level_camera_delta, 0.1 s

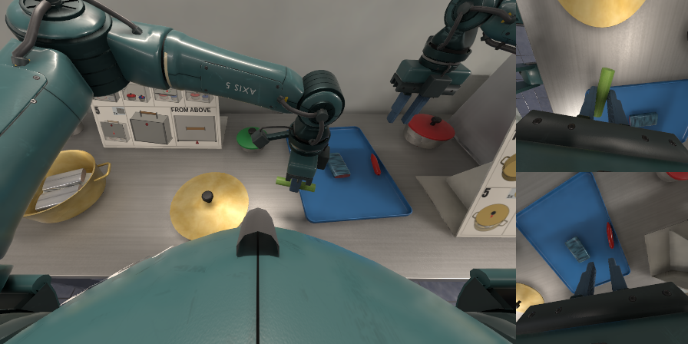R 348 278 388, 0 100 0, 99 0 -13, 24. L 87 355 247, 0 100 0, 26 -1 97, 20. Base. Head 0 52. Camera 473, 0 79 62, 100 0 0

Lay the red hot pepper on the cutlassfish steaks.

R507520496500501500500 L465494506500516501497 B500500500
